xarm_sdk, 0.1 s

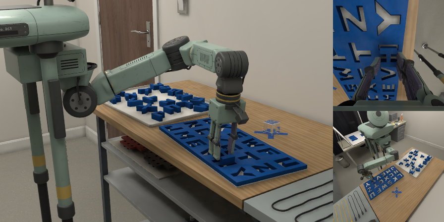R 471 -450 54, 2 13 -99, -99 11 0, 40. Base. Camera -225 -1324 517, 49 82 -30, 86 -52 -2
arm.set_servo_cartesian([471.1, -450.0, 54.1, -179.9, 7.5, -96.4])
arm.set_gripper_position(281)
base.move(0.0, 0.0, 0.0)

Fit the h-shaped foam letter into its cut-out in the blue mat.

arm.set_servo_cartesian([471.7, -451.3, 51.1, -179.9, 7.5, -96.4])
arm.set_gripper_position(272)
